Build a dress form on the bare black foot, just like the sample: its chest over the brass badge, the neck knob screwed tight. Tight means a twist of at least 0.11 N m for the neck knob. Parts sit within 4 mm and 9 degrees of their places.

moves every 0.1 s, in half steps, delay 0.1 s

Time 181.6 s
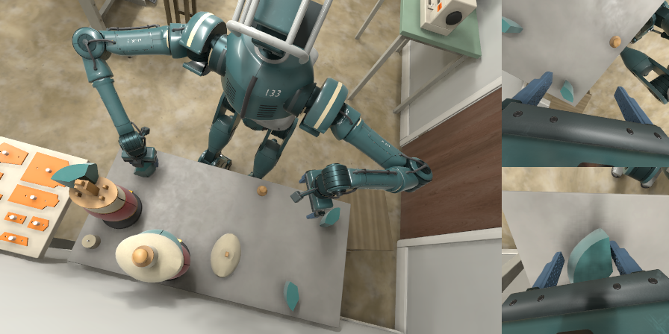C568 R435765344500600500600500501072e410669402 L578701297500600500486500599106e649667310

hold
hold
hold
R500488500
R500474500
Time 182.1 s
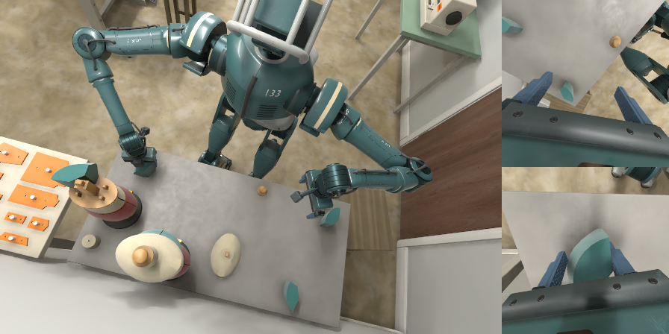C568 R435765344500600500600500501064e410669402 L578701297500600500486500599106e649667310

R500462500500502500500e498480510
R503454500500504500500e498478513
R507440499500510500500e499474517
R511424498500518500500
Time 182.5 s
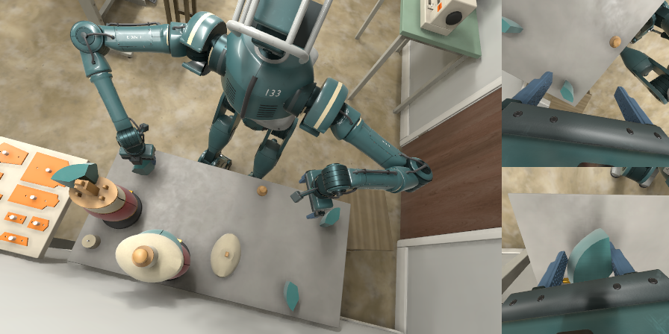C568 R435758344500600500600500499064e410666405 L578701297500600500486500599106e649667310

R520406493500532500500
R526392487501546499500
R528386478501558499500
R526386469501566499500e508454476
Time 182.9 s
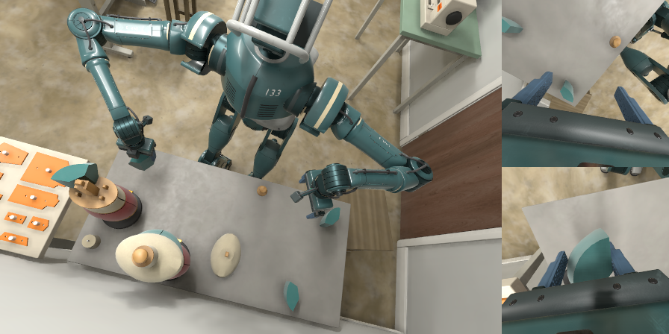C568 R439738343500600499597500476064e410659408 L578701298500600500486500599106e649667310

R515386460501572499500e512444471
R501390453500574500500
R493394447500576500500
R490398444500576500500
